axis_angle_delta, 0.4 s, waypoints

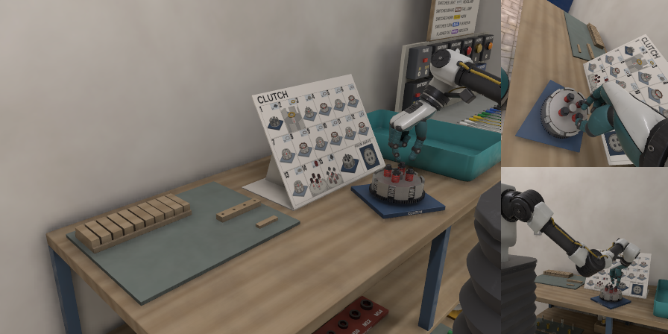R 497 -410 117, 0 -1 -100, 58 81 -1, 10, tips 16 29 125, 15 65 125, 6 43 74, -10 40 66, -22 39 59. Base. Camera -14 593 512, 68 -63 -37, -68 -73 -1

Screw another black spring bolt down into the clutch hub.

position: 0.8 -0.2 -0.5; rotation: 0.01 0.00 1.00 31.1; gripper: 1.0; thumb: 0.0 0.0 0.0; index: 0.0 0.0 0.0; middle: 0.0 0.0 0.0; ring: 0.0 0.0 0.0; little: 0.0 0.0 0.0
base: 0.0 0.0 0.0
